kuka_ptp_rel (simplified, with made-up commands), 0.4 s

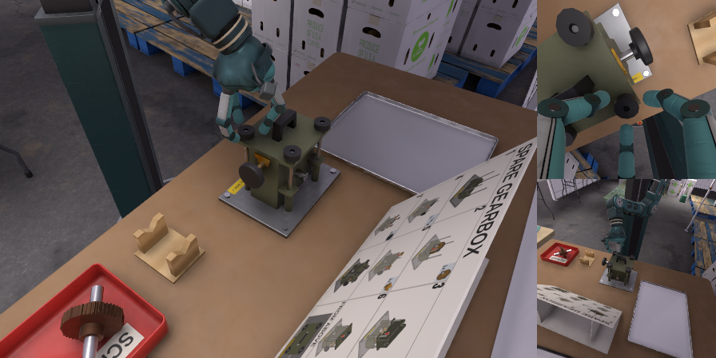R joints 83 7 100 36 -89 118, 187 -358 171, 0 -1 -100, -96 27 0, 47, tips 0 -32 152, 27 16 153, -28 16 153. Torso joints 817. Base. Camera 120 -893 571, 14 69 -70, 98 -19 1

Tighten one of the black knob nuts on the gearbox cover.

PTP_REL {A1 0.50, A2 6.62, A3 -9.88, A4 4.42, A5 -18.24, A6 -26.93}
